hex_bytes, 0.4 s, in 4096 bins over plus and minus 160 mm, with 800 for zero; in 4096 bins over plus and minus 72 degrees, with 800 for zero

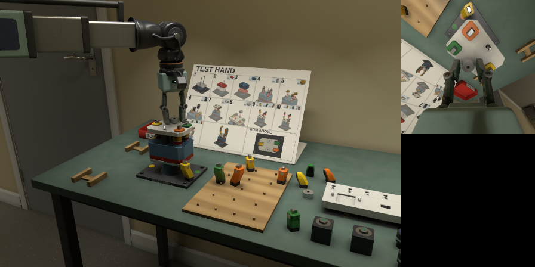R -82 290 922, 0 100 1, -93 0 -37, 35. Base. Camera 456, -1 35 94, 100 2 0

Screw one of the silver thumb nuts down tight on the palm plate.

800800800803800275A2E800800800
